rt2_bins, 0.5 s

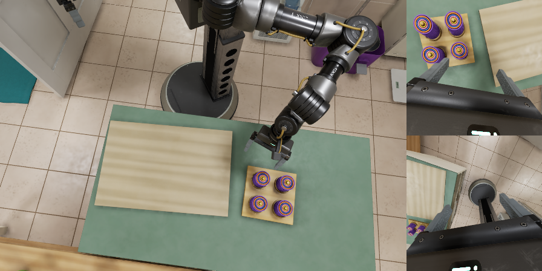R 453 60 428, 0 0 -100, 0 -100 0, 110. L 70 664 174, 32 22 -92, 57 -82 0, 110. Camera 363 748 1101, -14 -25 -96, -91 41 3

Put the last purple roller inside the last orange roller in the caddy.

1 128 128 128 128 128 128 0 128 128 128 128 128 128 1
